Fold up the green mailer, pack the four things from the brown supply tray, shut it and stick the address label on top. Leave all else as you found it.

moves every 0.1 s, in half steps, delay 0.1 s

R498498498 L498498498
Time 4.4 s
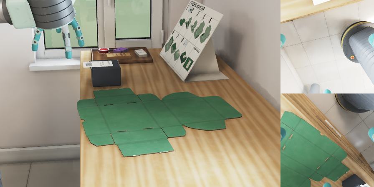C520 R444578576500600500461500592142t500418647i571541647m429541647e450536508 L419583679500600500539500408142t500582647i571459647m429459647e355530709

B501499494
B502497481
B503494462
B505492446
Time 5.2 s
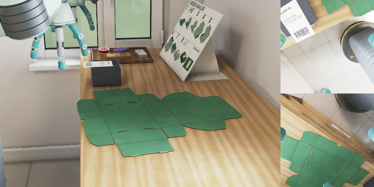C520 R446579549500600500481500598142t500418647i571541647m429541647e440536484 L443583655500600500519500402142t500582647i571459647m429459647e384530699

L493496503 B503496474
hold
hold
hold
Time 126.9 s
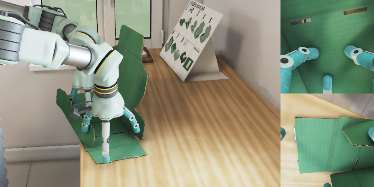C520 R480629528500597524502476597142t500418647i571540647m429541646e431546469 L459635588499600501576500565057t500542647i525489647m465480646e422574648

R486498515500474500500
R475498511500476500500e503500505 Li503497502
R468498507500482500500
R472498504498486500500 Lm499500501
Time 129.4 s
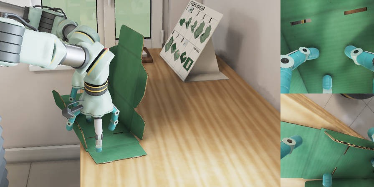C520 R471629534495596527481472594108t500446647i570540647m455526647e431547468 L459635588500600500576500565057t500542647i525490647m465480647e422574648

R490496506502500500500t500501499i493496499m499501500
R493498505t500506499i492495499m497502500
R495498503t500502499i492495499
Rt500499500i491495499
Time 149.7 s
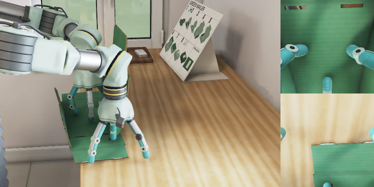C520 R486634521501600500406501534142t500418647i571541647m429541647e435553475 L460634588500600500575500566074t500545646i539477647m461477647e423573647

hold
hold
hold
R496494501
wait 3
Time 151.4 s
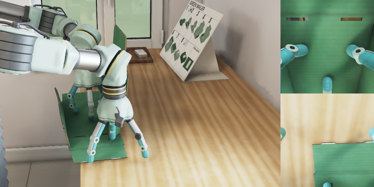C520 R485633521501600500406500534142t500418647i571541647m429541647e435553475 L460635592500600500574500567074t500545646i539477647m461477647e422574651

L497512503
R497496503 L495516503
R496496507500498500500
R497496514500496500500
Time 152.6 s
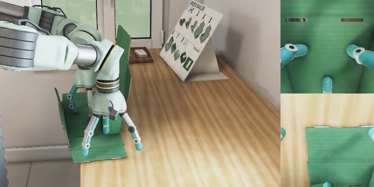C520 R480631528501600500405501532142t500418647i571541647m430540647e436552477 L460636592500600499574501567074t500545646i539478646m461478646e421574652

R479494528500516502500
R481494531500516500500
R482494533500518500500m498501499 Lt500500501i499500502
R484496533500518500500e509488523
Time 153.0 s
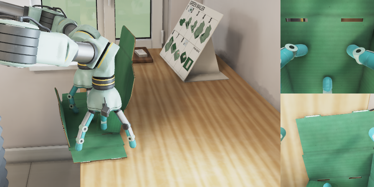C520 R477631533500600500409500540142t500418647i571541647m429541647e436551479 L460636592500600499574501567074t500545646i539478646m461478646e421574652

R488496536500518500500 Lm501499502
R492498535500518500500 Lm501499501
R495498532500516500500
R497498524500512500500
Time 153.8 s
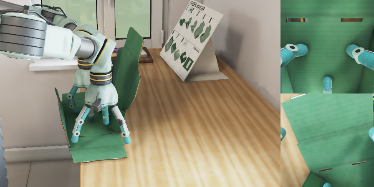C520 R475631541500600500416500554142t500418647i571541647m429541646e439549485 L460635592499600499574501567074t500545646i539477647m461478647e421574651

Li499500500
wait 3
Rm498501500
R500498500
Lm501499501
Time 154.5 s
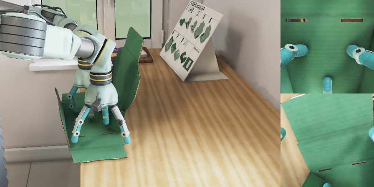C520 R475631541500600500416500554142t500418647i571541647m428541647e439549485 L460636592499600499574501567074t500545646i539477646m461478646e421574651

Lt500500501
Li498501501
Rm499500499
hold
hold
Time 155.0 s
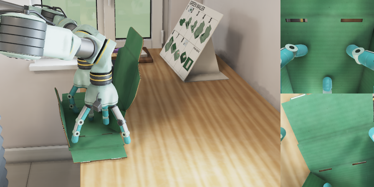C520 R475631540500600500416500554142t500418647i571541647m429542647e439549485 L460636592500600500574500567074t500545647i539477646m461477646e421574651

Lt500501500m501499501
Rm499499500
R501498494500496500500
R503498484500492500500 Li498501501
R505498466500484500500
R506498454500478500500
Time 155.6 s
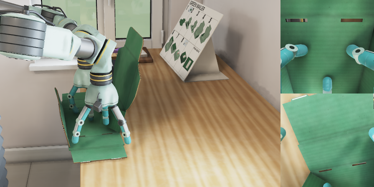C520 R475631540500600500415500552142t500418647i571541647m429541647e439549484 L460636592500600499574501567074t500545647i539477646m461477647e421574651

R506498444500474500500 Lt500501499
R503500441500476500500
R497502440500480500500m501501500
R489502440
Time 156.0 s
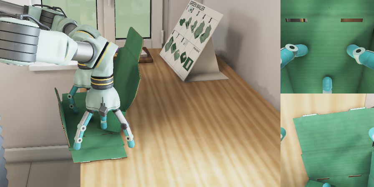C520 R476631531500600500409500540142t500418647i571541647m428540647e436550478 L460636592500600499574501567074t500545646i539477647m461478647e421574651

R483502437500492500500 Lt500499501
R479500436
R472502441500498498500
R464502449502502498500
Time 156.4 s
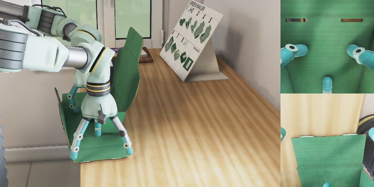C520 R474632521500600501406500535142t500418647i571541647m429541647e431551469 L460636592499600499574501567074t500545647i539477647m461478647e421574651

R455504455505506497500
R452504459507510497500
R447504460507512497500
R447506460507512497500
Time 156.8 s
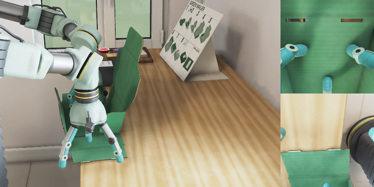C520 R468632512502600503407500537142t500418647i571541647m429541647e424551459 L460636592500600499574501567074t500545647i539477647m461477647e421574651

R444506465507512497500
R442508473507512497500 Lt500500499i498502501
R440508483507512497500
R436508492509512496500
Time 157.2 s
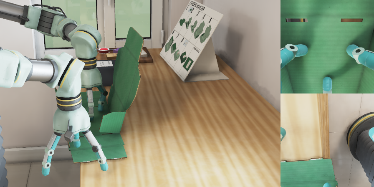C520 R459634506504600507410501543142t500418647i571541647m429541647e416552450 L460636592500600499574501567074t500545647i539477647m461478647e421574651

R440506501509512496500
R447504509507512497500 Lt500500501
R460502524504510499500e495500495 Li498501501
R471500537502508500500e514500511
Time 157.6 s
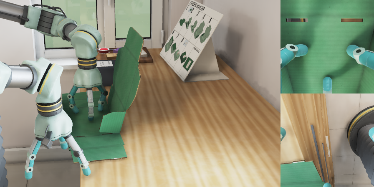C520 R449635505507599511413500550142t500418647i571541647m429541647e409553444 L460636592499600499574501567074t500545646i539478647m461478647e421574651

R489498543500506500500e526500520 Lm501498501
R502496537e529500525
R516496528498500502500
R526494520498496502500
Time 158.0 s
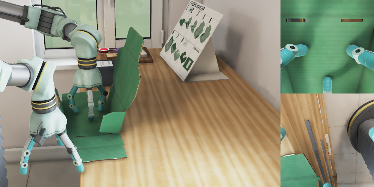C520 R446636511507599512415500553142t500418647i571541647m429541647e411553446 L460635592499600499574501567074t500545647i539477647m461478647e421574651

R533494516496494501500
R534496512495492503500
R535496510493490503500 Lt500501499m501498500
R533496509493490505500m499499500
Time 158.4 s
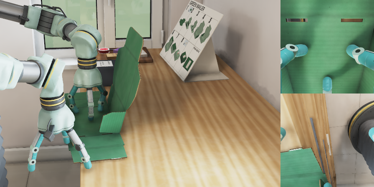C520 R451635514506599510414500551142t500418647i571541647m430542647e416553450 L460635592499600499574501567074t500545647i539477647m461478647e421574651

R532494513493490503500
R529492517493490505500
R528492521493490503500m499498500 Lt500499501
R528490523491490502500
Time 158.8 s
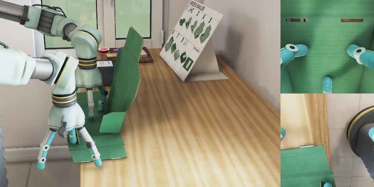C520 R457635515503600506411500545142t500418647i571541647m430542647e421552455 L460636592499600500574501567075t500546646i539477647m461477646e421574651

R527490524491490502500
R525490526493490503500 Li498501500
R523490528495488503500m498499499
R521492527496488501500
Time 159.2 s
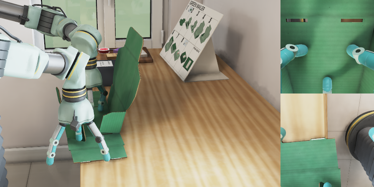C520 R461633519501600502408500540142t500418647i571541647m430541647e426551461 L460636592499600500574501567074t500545647i539477647m461477646e421574651

R518492529498488502500m497499499 L495516503
R515494532498488500500
R511492535500488500500m497500499 Lm501499501
R506492536500486500500
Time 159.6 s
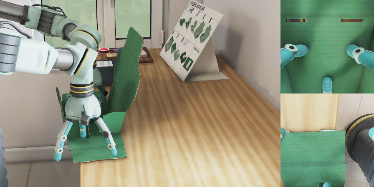C520 R465632523500600501406500533142t500418647i571541647m430540647e430551466 L460636592500600500574500567074t500545647i539477646m461477646e421574651

R504492536500486500500 Li498502501
R502492537500486500500m498502499
R500494537500486500500 Lt500500499m502499501
R498494538500486500500
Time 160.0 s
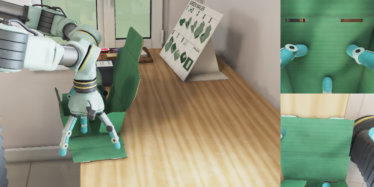C520 R466632529500600500403500525142t500418647i571541647m429539647e432551471 L460636592500600500574500567074t500545647i539477646m461477646e421574651

R492496535500484500500m498502499
R488498534500484500500m498503499
R488498528500486500500 Lt500500501
R489496522500488500500
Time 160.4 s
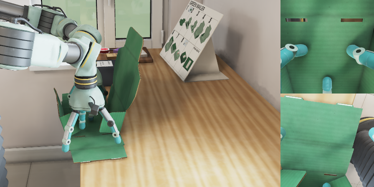C520 R465631535500600501401500517142t500418647i571541647m428540646e434551475 L460636592499600499574501567074t500545646i539477646m461477646e421574651

R493496515m500502500
R496496509 Lm501499501
hold
hold
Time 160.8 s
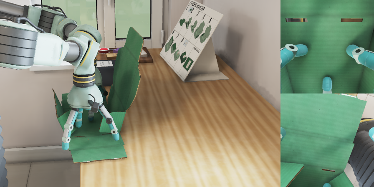C520 R464631538500600501401500512142t500418647i571541647m429541647e435551477 L460636592500600499574501567074t500545647i539477646m461477647e421574651

Li497502501
hold
Rm499501499
hold
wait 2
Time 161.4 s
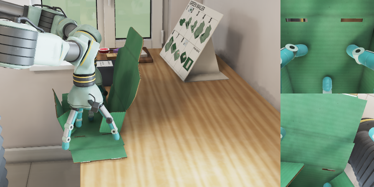C520 R464631538500600501401500512142t500418647i571541647m429541647e435551477 L460635592499600499574501567074t500545647i539477647m461477647e421574651

R498498502t500500499 Lt500501499
Rt500512504
Rt500530508
Rt500530507
Rt500530504 Lt500499500
Rt500531500 Lt500499501
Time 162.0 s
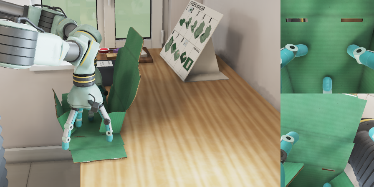C520 R464631538500600501401500512131t500443654i571541647m429541647e435551477 L460636592499600499574501567075t500546646i539478647m461478647e421574651

Rt500530497
Rt500524496
Rt500515495
Rt500511495
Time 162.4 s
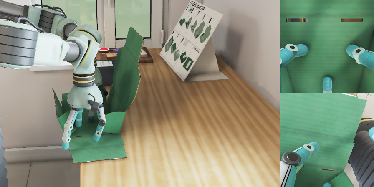C520 R464631538500600501401500512108t500478652i571541647m429541647e435551477 L460636592499600499574501567074t500545647i539477647m461478647e421574651

Rt500507496 Li497502500
hold
hold
hold
